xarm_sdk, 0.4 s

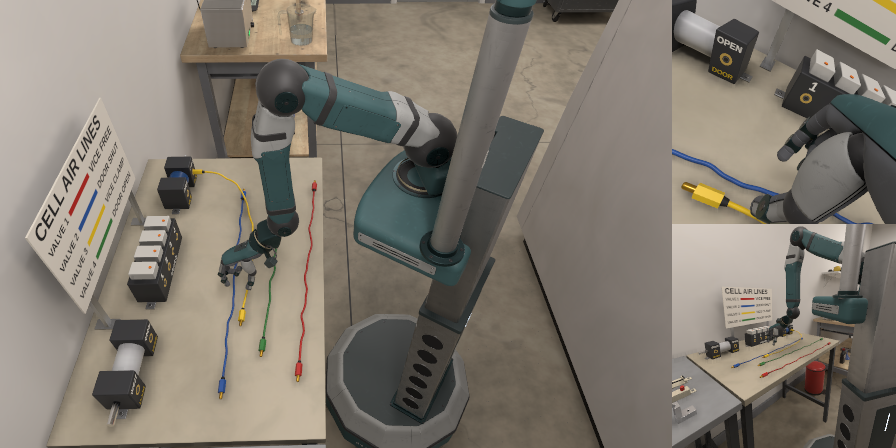R 391 328 87, -7 26 -96, 92 39 3, 26, tips 15 18 125, 16 75 125, 6 44 74. Base. Camera -170 784 1107, 33 -57 -75, -86 -52 1
arm.set_servo_cartesian([390.8, 327.8, 86.9, 178.1, -15.3, 113.2])
arm.set_gripper_position(229)
arm.move_thumb(15.4, 18.5, 124.7)
arm.move_index(15.5, 74.8, 125.2)
arm.move_middle(6.5, 43.9, 74.0)
base.move(0.0, 0.0, 0.0)

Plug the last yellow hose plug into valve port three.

arm.set_servo_cartesian([368.9, 345.0, 48.0, 180.7, -21.8, 107.6])
arm.move_thumb(15.5, 18.2, 124.7)
arm.move_index(15.5, 74.0, 125.2)
arm.move_middle(6.5, 43.9, 74.1)
base.move(-0.1, 0.0, 0.0)
